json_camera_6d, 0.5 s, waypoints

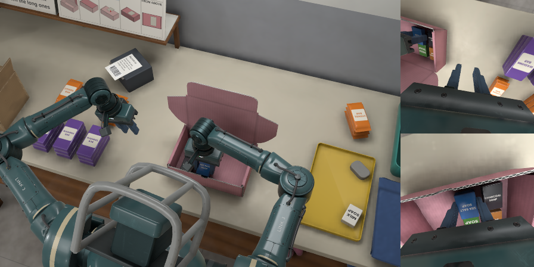R 14 111 1461, 3 56 82, -94 -26 21, 41. L -217 -12 1411, 30 49 82, -91 -12 40, 28. Base. Camera 1305, -3 -56 -83
{"right": {"position": [0.014, 0.111, 1.461], "rotation": [-0.331, 0.784, -0.525, -0.943, -0.258, 0.210], "gripper": 0.041}, "left": {"position": [-0.217, -0.012, 1.411], "rotation": [-0.295, 0.864, -0.407, -0.907, -0.119, 0.403], "gripper": 0.028}, "base": [0.000, 0.000, 0.000]}

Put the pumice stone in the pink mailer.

{"right": {"position": [0.015, 0.118, 1.474], "rotation": [-0.338, 0.783, -0.522, -0.941, -0.264, 0.214], "gripper": 0.053}, "left": {"position": [-0.217, -0.012, 1.410], "rotation": [-0.295, 0.865, -0.407, -0.907, -0.119, 0.403], "gripper": 0.028}, "base": [0.000, 0.000, 0.000]}
